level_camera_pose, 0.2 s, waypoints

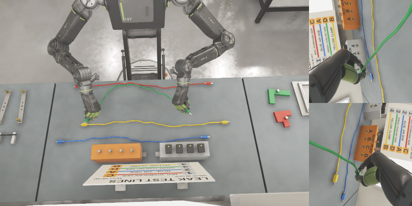R -336 1035 361, -46 71 -53, 80 8 -59, 3, tips 15 34 124, 16 60 126, 6 45 63, -10 43 56, -22 42 51. L 154 1034 403, 53 71 -46, 71 -8 70, 4, tips 16 -33 124, 18 -59 126, 7 -46 63, -10 -43 56, -22 -42 51. Base. Camera 1140, -1 92 39, 100 1 0
R416759340454571447580508441003t500500500i500500500m500500500r500500500l500500500 L538758351553571454571492570004t500500500i500500500m500500500r500500500l500500500 B500500500

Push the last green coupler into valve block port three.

R427758332470571436593508465000t503529487i506472487l501499501 L531758338536571440589493545000t502473488i503526488m500500499l501501501
